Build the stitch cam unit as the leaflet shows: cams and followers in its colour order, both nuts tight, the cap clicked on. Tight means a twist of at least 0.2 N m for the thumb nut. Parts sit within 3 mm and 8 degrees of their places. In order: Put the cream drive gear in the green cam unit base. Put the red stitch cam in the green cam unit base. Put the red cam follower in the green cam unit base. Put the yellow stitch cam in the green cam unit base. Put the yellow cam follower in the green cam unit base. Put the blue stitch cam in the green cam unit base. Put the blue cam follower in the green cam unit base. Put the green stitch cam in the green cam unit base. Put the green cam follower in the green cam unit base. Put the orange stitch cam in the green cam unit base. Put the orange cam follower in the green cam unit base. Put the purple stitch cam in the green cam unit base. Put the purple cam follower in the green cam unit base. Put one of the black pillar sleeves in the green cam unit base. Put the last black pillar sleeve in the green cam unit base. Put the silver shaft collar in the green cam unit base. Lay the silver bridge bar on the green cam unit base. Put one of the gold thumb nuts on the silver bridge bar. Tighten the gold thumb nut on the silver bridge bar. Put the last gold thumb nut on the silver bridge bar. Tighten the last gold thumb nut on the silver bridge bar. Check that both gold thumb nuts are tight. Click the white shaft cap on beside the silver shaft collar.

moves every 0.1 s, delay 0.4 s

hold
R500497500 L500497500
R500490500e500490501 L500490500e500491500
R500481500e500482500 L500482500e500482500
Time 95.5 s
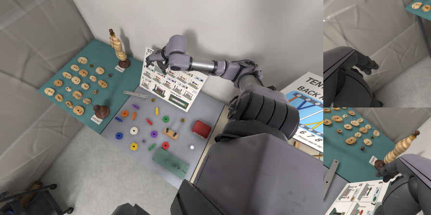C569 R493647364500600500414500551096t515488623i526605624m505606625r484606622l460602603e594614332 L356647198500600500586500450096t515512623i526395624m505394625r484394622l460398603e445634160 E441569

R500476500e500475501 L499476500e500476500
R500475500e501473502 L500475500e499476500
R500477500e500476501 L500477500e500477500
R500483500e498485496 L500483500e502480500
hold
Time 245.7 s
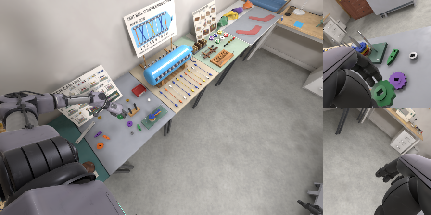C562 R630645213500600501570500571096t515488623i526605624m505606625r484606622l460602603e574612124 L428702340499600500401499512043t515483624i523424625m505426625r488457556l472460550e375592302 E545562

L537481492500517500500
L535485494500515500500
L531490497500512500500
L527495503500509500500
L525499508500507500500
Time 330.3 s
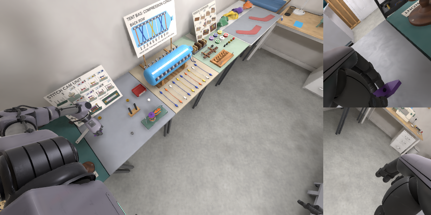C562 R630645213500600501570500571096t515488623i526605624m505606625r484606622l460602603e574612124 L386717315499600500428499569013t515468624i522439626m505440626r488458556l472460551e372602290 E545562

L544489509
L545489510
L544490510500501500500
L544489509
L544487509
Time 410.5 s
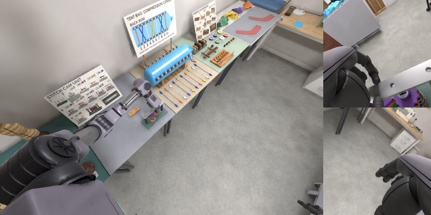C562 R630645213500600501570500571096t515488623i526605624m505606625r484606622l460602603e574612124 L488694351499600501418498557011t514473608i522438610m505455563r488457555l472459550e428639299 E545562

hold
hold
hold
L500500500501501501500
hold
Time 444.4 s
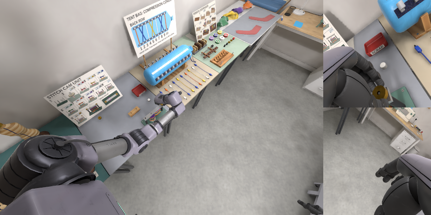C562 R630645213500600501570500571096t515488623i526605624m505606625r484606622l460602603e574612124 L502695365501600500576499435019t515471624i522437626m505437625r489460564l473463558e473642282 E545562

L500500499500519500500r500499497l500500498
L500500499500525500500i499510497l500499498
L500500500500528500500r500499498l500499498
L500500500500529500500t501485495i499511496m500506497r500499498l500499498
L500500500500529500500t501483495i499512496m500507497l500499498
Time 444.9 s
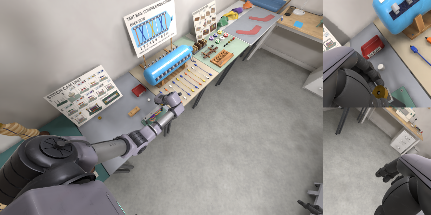C562 R630645213500600501570500571096t515488623i526605624m505606625r484606622l460602603e574612124 L502695365501600500569499428019t515471625i522437626m505437625r489460560l473463555e472643281 E545562

L500499500500529499500t501487496i499510497m500505498r500499499
L500499500500528499500t501486496r500499499l500499499
L499499500500529500500t501487496l500499499
L500500501500528500500t502485496i499511497m500506498
L499500501500529500500t501487496i499510497m500505498
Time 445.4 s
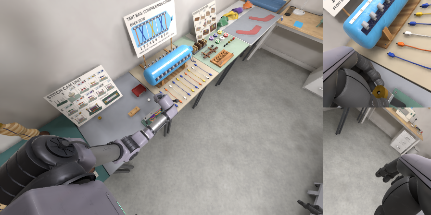C562 R630645213500600501570500571096t515488623i526605624m505606625r484606622l460602603e574612124 L502695365500600499522499402019t515471625i522437626m505437625r488458556l473461552e460648274 E545562

L500499501500529499500t502484496i499511497m500505498
L500500500500528499500t501482495m500506498
L500500500500528500500t502481494i499512496
L500499500500529500500
L500500500500528500500t502481494
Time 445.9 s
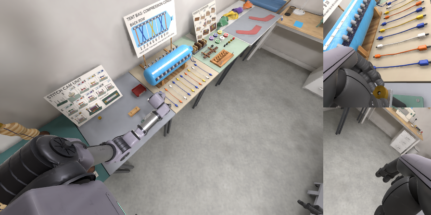C562 R630645213500600501570500571096t515488623i526605624m505606625r484606622l460602603e574612124 L502695365500600499471499404019t515471625i522437626m505438625r488457556l472460551e448650275 E545562

L500500501500528499500t502483495i499511497
L500500501499529500500t502481494i499512496
L500499501499528500500
L500499501499528500500
L500499500500528499500
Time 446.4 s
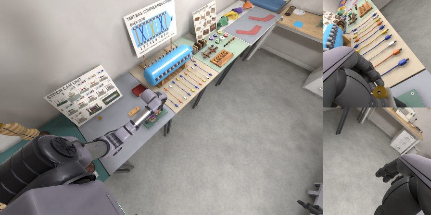C562 R630645213500600501570500571096t515488623i526605624m505606625r484606622l460602603e574612124 L502695365499600500432500426018t515471625i522437626m505438625r488457556l472460551e441649280 E545562

L500499501500529500500
L500499500499528500500
L500499501499529500500t501486496i499509497m500503498
L500499501499529500500t501484496i499510497m500504498
L500499501500528500500t501485496
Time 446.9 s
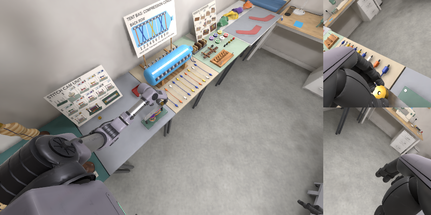C562 R630646213500600501570500571096t515488623i526605624m505606625r484606622l460602603e574612124 L502695365500600500405500468018t515471625i522437626m505438625r488457556l472460551e436644290 E545562

L500500500500528500500t501483495i499511497m500505498
L501500500500529500500t501482494i499512496m500506498
L501500501500528501500t502481494
L501500501500529501500
L501500501500528501500
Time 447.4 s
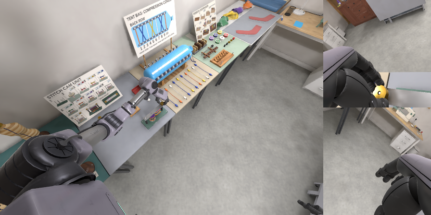C562 R630645213500600500570500571096t515488623i526605624m505606625r484606622l460602603e574612124 L502695365500600500402500518019t515471625i522437626m505438625r488457556l472460551e440639301 E545562

L501499500499523501500
L500499500499516501500
L500499500500509501500
hold
Lt500483495m500505498
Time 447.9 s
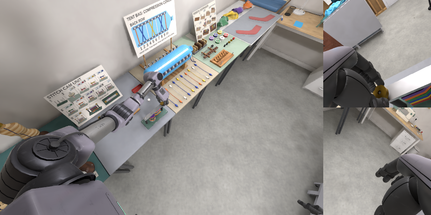C562 R630646213500600500570500571096t515488623i526605624m505606625r484606622l460602603e574612124 L502695365500600500422500563018t516471624i522437626m505439625r488457556l472460551e454630310 E545562

L501499500500500500500t500487496i499510497m500503499
hold
Lt500490497i499508498m500502499
Lt500496499i500502499m500501499
Lt500499500i500499500m500499500
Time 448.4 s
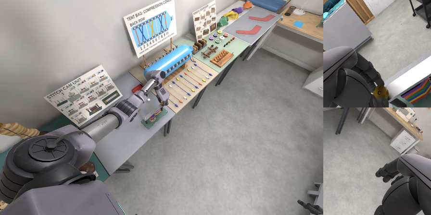C562 R630645213500600501570500571096t515488623i526605624m505606625r484606622l460602603e574612124 L502695365499600500429499571018t515471624i522437626m505438625r488457556l472460551e459626313 E545562

Lt501500500
Lt500500499i500499500m500499500
L500500500t500501500i500499500m500499500
Lt500502500i500497500m500497500
Lt500506500i501493500m500493500r500501503l500501502
Lt500508500i501491500m500490500r500501505l501502505
Li501493499m500492500r500501505l501502507
Lt500503500m500495500r500501505l500501505
Lr500501505l500500504
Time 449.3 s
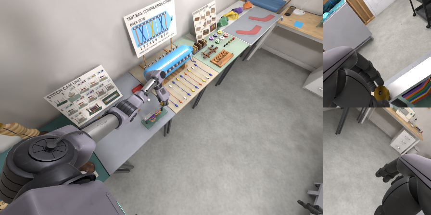C562 R630645213500600501570500571096t515488623i526605624m505606625r484606622l460602603e574612124 L502695365499600500429499571025t515475625i522433626m505435625r488457556l472460551e459626313 E545562

L500500500500499500500r500501504
L500500500500492500500r500501503
L500501500500483500500
L499501500500472500500
L499501500500463500500t500499500
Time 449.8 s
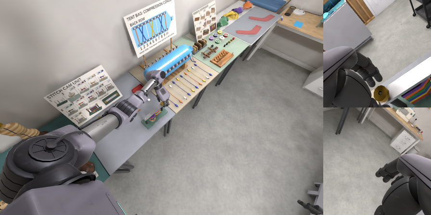C562 R630645213500600501570500571096t515488623i526605624m505606625r484606622l460602603e574612124 L502695365499600500429499571041t515482625i523425625m505425625r489459564l473462559e459626313 E545562

L499500500500459500500
L500500499500459499500
L500500500500459499500
L500500500500458499500
L501500500501458500500
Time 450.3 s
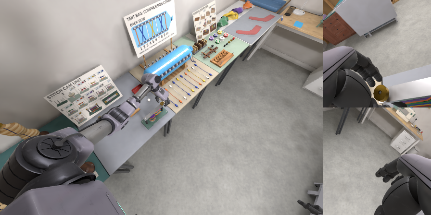C562 R630646213500600501570500571096t515488623i526605624m505606625r484606622l460602603e574612124 L502695365498600500406499534041t515481625i523425625m505425625r489460566l473462559e448634307 E545562

L501500500501459500500
L500501499501459500500
L500501500501458500500
L500501499501458500500
L501500500501458500500
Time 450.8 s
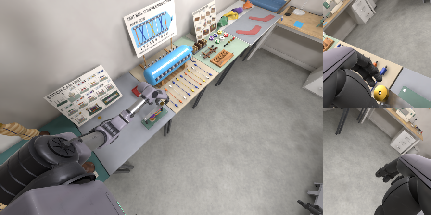C562 R630645213500600501570500571096t515488623i526605624m505606625r484606622l460602603e574612124 L502695365499600498410499457041t515481625i523425625m505425625r489460566l473462559e436645289 E545562

L501501500500458501500
L501500500500458501500
L501500500501459501500
L500500500501459501500
L501500500500458502500
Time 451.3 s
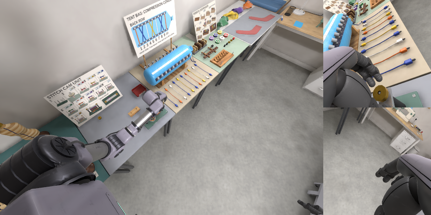C562 R630646213500600500570500571096t515488623i526605624m505606625r484606622l460602603e574612124 L502695365501600498463499407041t515481625i523425625m505425625r489460566l473462559e446650276 E545562

L501499500500458502500
L501500500500458501500
L500500500500460501500
L500500500500466501500
L500499500500476501500
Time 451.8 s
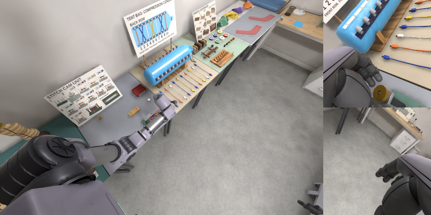C562 R630646213500600500570500571096t515488623i526605624m505606625r484606622l460602603e574612124 L502695365502600499528499404041t515481625i523425625m505425625r489460566l473462559e458649274 E545562

L500500499499487501500
L500500500
hold
Lt500498500i500501500m500502500
Lt500495500i500504500m500505500
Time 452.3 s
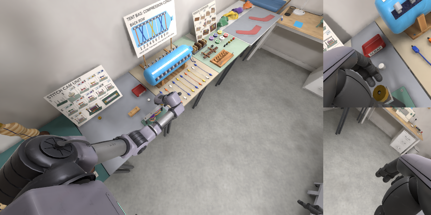C562 R630646213500600501570500571096t515488623i526605624m505606625r484606622l460602603e574612124 L502695364502600500575499434041t515481625i523425625m505425625r489460566l473462559e472643281 E545562

L500500501
Lt500495500i500504500m500505500
Lt500496500i500504500m500505500
Lt500496500i500504500m500505500
Lt500496500i500504500m500505500
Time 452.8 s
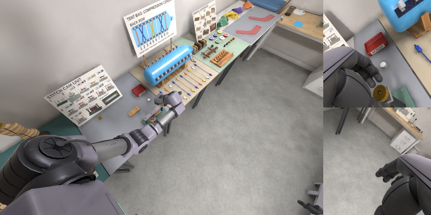C562 R630645213500600501570500571096t515488623i526605624m505606625r484606622l460602603e574612124 L502695364501600500576499435035t515478625i523427625m505429625r489460566l473462559e473642282 E545562

Lt500498500i500504500m500505500
Lt500501500i500504500m500505500
Li500504501m500501500
Li500504500
Li499505500
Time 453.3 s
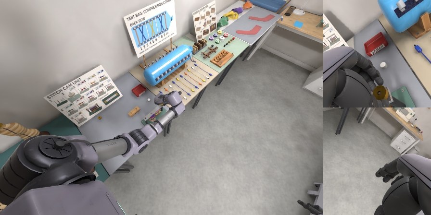C562 R630645213500600501570500571096t515488623i526605624m505606625r484606622l460602603e574612124 L502695365501600500576499435023t515473625i522433625m505436625r489460566l473462559e473642282 E545562

Lt500492499i500503499m500504499r500500499
Lt501485496i500506497m500507497r500500497l500500498
Lt501480494i499509496m500510496
Lt501485496i499508498m500508497r500500497l500500497
L501500500500501500500t502489497i499507498m500506497r500500497
L500500500500506500500m500506498l500500498
L500500500500513500500r500500497l500500498
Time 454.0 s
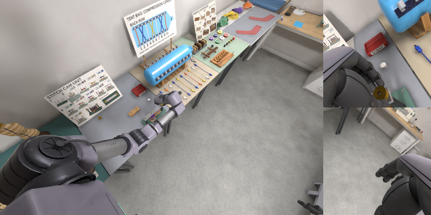C562 R630645213500600501570500571096t515488623i526605624m505606625r484606622l460602603e574612124 L502695365501600500576499435020t515472625i522437625m505438625r489460565l473462559e473642282 E545562

L500500500500522500500l500500498
L501500500500529500500r500499497l500499498
L501500500500532500500
L500500500501533499500t500488497r500499498l500499498
L500500500501532499500
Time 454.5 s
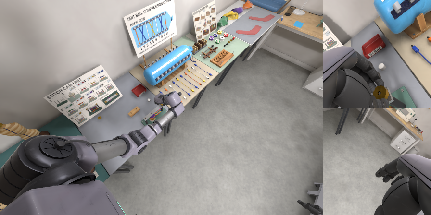C562 R630646213500600501570500571096t515488623i526605624m505606625r484606622l460602603e574612124 L502695365501600499570499429019t516472624i522437625m505439625r489460560l473462555e471643281 E545562

L500500499500532499500
L500500500500532500500m500506497r500499499l500499499
L500500500500533500500l500499499
L500500500500533500500t501487496i499508498m500507497r500499499
L500500500500533500500t501485496
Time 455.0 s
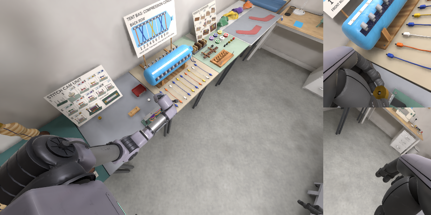C562 R630646213500600501570500571096t515488623i526605624m505606625r484606622l460602603e574612124 L502695365501600500523499403019t516472624i522437625m505439625r488459557l473461552e460648274 E545562

L500500500500532499500t501487497
L500500500499532499500t501485496i499509497
L500500500499533500500t501487497i499507498
L500500500500532500500t501485495i499508497
L500500500500533500500t501483495i499509497m500508497
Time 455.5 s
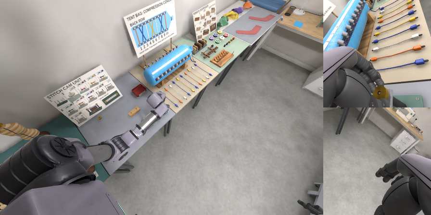C562 R630645213500600501570500571096t515488623i526605624m505606625r484606622l460602603e574612124 L502695365500600500461499408018t515472624i522437625m505439625r488457556l472460551e445650276 E545562

L500500500500533500500
L500500500499533500500
L500500500499533500500
L500500500499533500500t501486496i499508498m500506497
L500500500499532500500t501484495m500507497
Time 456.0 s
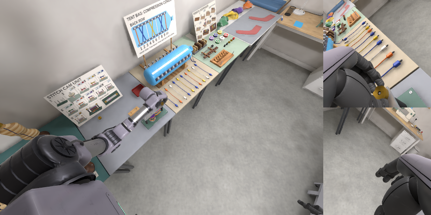C562 R630646213500600501570500571096t515488623i526605624m505606625r484606622l460602603e574612124 L502695365499600500417499444018t515472624i522437625m505440625r488457556l472460551e437646286 E545562

L500500500499532500500t501486496m500506497
L500500500500532500500t501484495i499509497m500507497
L500500499500532500500t501483495
L500500499500533500500t500486496i499508497m500506497
L499500500499533500500t500488497i499507498m500505498
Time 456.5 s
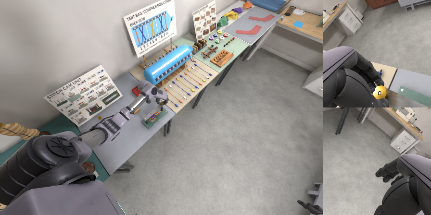C562 R630646213500600501570500571096t515488623i526605624m505606625r484606622l460602603e574612124 L502695365499600500400499492018t515472624i522437625m505440625r488457556l472460551e438641297 E545562

L499500500499532500500
L500500500500527501500
L500500500500520501500
L500500500500510501500
L500500500500504500500
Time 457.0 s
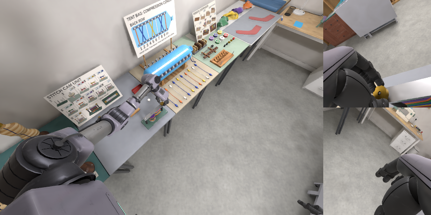C562 R630646213500600500570500571096t515488623i526605624m505606625r484606622l460602603e574612124 L502695365500600500412500547018t515472624i522437625m505439625r488457556l472460551e449633308 E545562

hold
hold
Lt501491498i500505499m500504499
Lt500497500i500502500m500501500
Lt500501500i500499500m500499500
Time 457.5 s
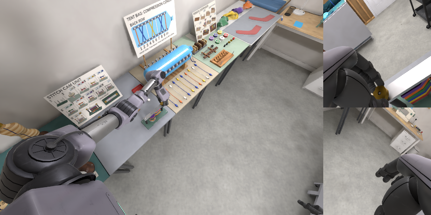C562 R630645213500600501570500571096t515488623i526605624m505606625r484606622l460602603e574612124 L502695365499600500430500571019t515472624i522437625m505439625r488457556l472460551e460626313 E545562

hold
Lt500501500
Li500499500m500499500
Lt500503500i500497500m500497500
Lt500506500i501493500m500490500r500501503l500501502
Lt500508500i501491500m500488500r500502506l500502505
Lt500505500m500491500r500503507l501502506
Lt500502500r500501506l500501505
Lr500500504l500500503
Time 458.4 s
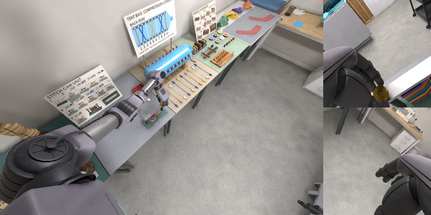C562 R630645213500600501570500571096t515488623i526605624m505606625r484606622l460602603e574612124 L502695365499600500429500571028t515476625i522432626m505434625r488458556l472460552e460626313 E545562

L500500500500499500500l500500502
L500499500500492500500r500500502
L500500500500483500500
L499501500500472500500
L499501500500463500500
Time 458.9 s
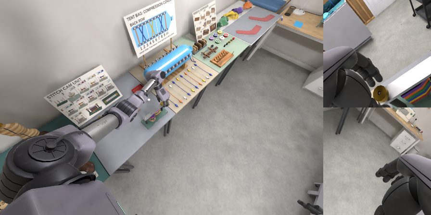C562 R630645213500600501570500571096t515488623i526605624m505606625r484606622l460602603e574612124 L502695365499600500429500571041t515481625i523426626m505425625r489460565l473462559e459626313 E545562

L499500500500459500500
L500500500500458499500
L500500500501458499500
L500500499501459499500
L500500499500459500500
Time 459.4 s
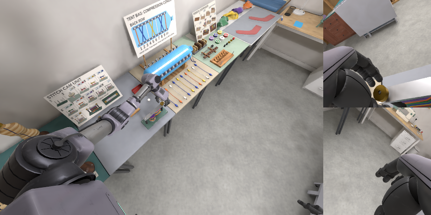C562 R630645213500600501570500571096t515488623i526605624m505606625r484606622l460602603e574612124 L502695365498600500406499535041t515481625i523426626m505425625r489460566l473462559e448634307 E545562

L500500501500459500500
L501501501501458500500
L501501500501458500500
L500501499501458500500
L500500500501458500500
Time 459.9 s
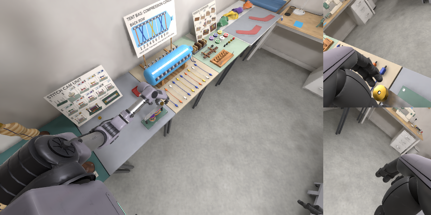C562 R630645213500600501570500571096t515488623i526605624m505606625r484606622l460602603e574612124 L502695365499600498407499463041t515481625i523426626m505425625r489460566l473462559e436644292 E545562

L500501500501458501500
L501500500500459501500
L501500500500459501500
L500500500500458501500
L501501500500458502500
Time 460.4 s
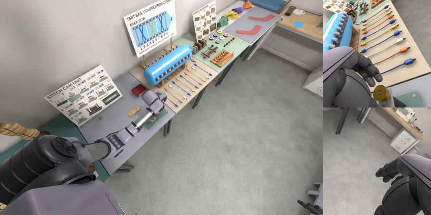C562 R630645213500600500570500571096t515488623i526605624m505606625r484606622l460602603e574612124 L502695365501600499456499410041t515481625i523426626m505425625r489460566l473462559e443649278 E545562

L501500500500458502500
L501500500500459501500
L500500500500460501500
L500500500500466502500
L501499500500475502500
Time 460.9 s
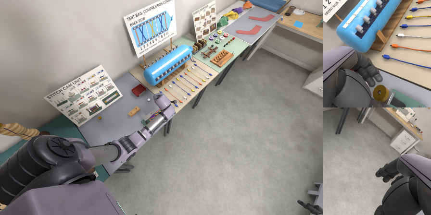C562 R630645213500600500570500571096t515488623i526605624m505606625r484606622l460602603e574612124 L502695365502600499527498404041t515481625i523426626m505425625r489460566l473462559e458649274 E545562

L500499499500486501500
hold
hold
Lt500498500i500502500m500502500
Lt500494500i499506500m500505500
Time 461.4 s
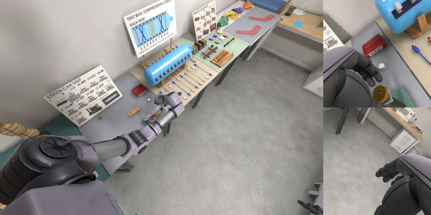C562 R630645213500600501570500571096t515488623i526605624m505606625r484606622l460602603e574612124 L502695365501600500575499434041t515481625i523426626m505425625r489460566l473462559e472642281 E545562

hold
Lt500495500i499506500m500505500
Lt500495500i499506500m500505500
Lt500495500i499506500m500505500
Lt500495500i499506500m500505500
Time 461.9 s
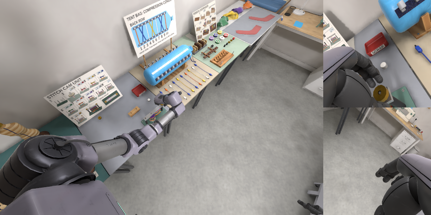C562 R630645213500600501570500571096t515488623i526605624m505606625r484606622l460602603e574612124 L502695364501600500576499435034t515478625i523429626m505428625r489460566l473462559e473642282 E545562

Lt500500499i500501500m500505500
Li500501499m500505500
L500501500m500502500
Lt501492499i499507499m500502499r500500499
Lt501486497i499509498m500504498r500500497l500500497
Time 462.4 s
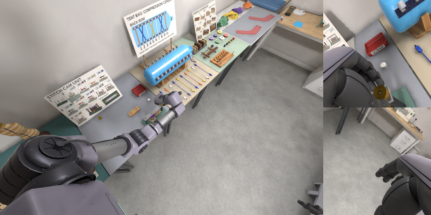C562 R630645213500600501570500571096t515488623i526605624m505606625r484606622l460602603e574612124 L502695364501600500576500435021t515473625i522436626m505436625r489460566l473462559e473642282 E545562

Lt501486497i499509498
Lm500505498r500500497
L500500500500501500500r500500497l500500498
L500500500500506500500l500500498
L500500500500513500500r500500497l500500498
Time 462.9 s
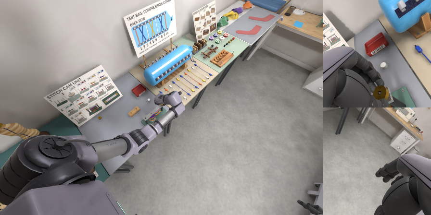C562 R630645213500600501570500571096t515488623i526605624m505606625r484606622l460602603e574612124 L502695365501600500576500435019t514471624i522437626m505438625r489460564l473462557e473642282 E545562

L500500500500522500500
L501500500500529500500r500499497l500499498
L501500500500532500500
L500500500500533500500
L500500500500532499500t502488497i499509497r500499498l500499498
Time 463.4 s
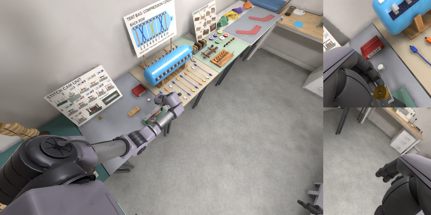C562 R630645213500600501570500571096t515488623i526605624m505606625r484606622l460602603e574612124 L502695365501600500568500427019t515471624i522437626m505438625r489460560l473462554e471643280 E545562

L500501500500532499500
L500501500500532500500r500499499l500499499
L501501500500533500500m500504498r500499499
L501501500500533500500l500499500
L500500500500532499500
